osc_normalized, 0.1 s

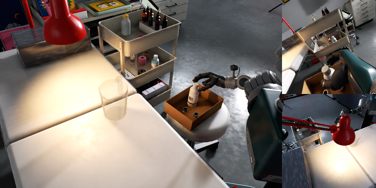R 234 -467 635, 84 29 -46, 32 -95 -1, 52, tips 15 13 124, 24 80 126, 7 80 125, -10 41 64, -22 39 58. Camera 366 511 1387, 12 -75 -65, -99 -17 1

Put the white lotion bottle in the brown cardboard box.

[-0.042, -0.014, 0.062, 0.000, 0.000, 0.000, -0.10, 0.000, 0.000, 0.000, 0.000, 0.000, 0.000, 0.000, 0.000, 0.000, 0.000, 0.000, 0.000, 0.000, 0.000, 0.000]
